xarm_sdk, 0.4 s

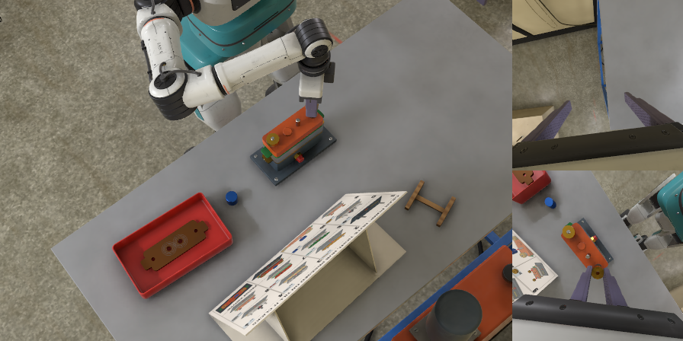R 439 -119 1066, 0 0 -100, -68 74 0, 27. L 494 453 1059, 0 0 -100, 0 -100 0, 128. Base. Camera 1082 -727 2562, -36 24 -90, 65 76 -6
right.set_servo_cartesian([439.0, -118.7, 1066.5, 179.8, -0.2, -137.5])
right.set_gripper_position(179)
left.set_servo_cartesian([493.6, 453.0, 1058.6, -180.0, 0.0, 0.1])
left.set_gripper_position(850)
base.move(0.0, 0.0, 0.0)

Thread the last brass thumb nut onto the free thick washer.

right.set_servo_cartesian([439.0, -117.7, 1063.3, 179.8, -0.1, -137.7])
right.set_gripper_position(4)
left.set_servo_cartesian([493.4, 453.0, 1058.7, -180.0, 0.0, 0.1])
